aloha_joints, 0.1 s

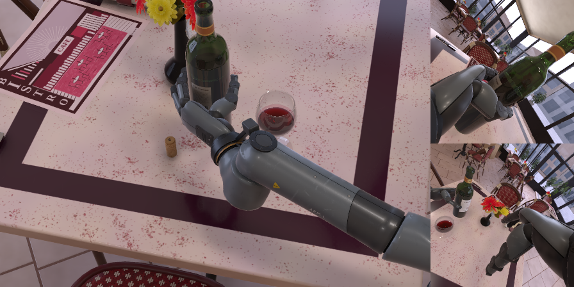R joints 50 57 -17 120 57 -105 48, 573 -223 365, 0 0 -100, 100 0 0, 96, tips 17 -13 122, 29 106 123, 6 107 125, -18 107 121. L joints 42 13 -15 62 101 -35 15, 742 -30 178, 0 -100 0, -100 0 1, 61, tips 16 -12 123, 27 -88 124, 6 -89 124, -16 -90 121. Torso joints 598. Camera 506 805 1099, 17 -59 -79, -97 -23 -3
[0.727, 0.226, -0.258, 1.086, 1.768, -0.612, 0.263, 0.63, 0.016, -0.012, 0.123, 0.027, -0.088, 0.124, 0.006, -0.089, 0.124, -0.016, -0.090, 0.121, 0.870, 0.996, -0.293, 2.089, 0.999, -1.824, 0.834, 1.00, 0.017, -0.013, 0.122, 0.029, 0.106, 0.123, 0.006, 0.107, 0.125, -0.018, 0.107, 0.121, 0.598]

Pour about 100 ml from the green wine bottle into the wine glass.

[0.722, 0.232, -0.265, 1.103, 1.760, -0.606, 0.277, 0.48, 0.023, -0.050, 0.113, 0.025, -0.067, 0.123, 0.006, -0.075, 0.122, -0.017, -0.084, 0.121, 0.868, 0.997, -0.290, 2.095, 1.000, -1.826, 0.837, 1.00, 0.017, -0.013, 0.122, 0.029, 0.106, 0.124, 0.006, 0.107, 0.125, -0.018, 0.107, 0.121, 0.598]
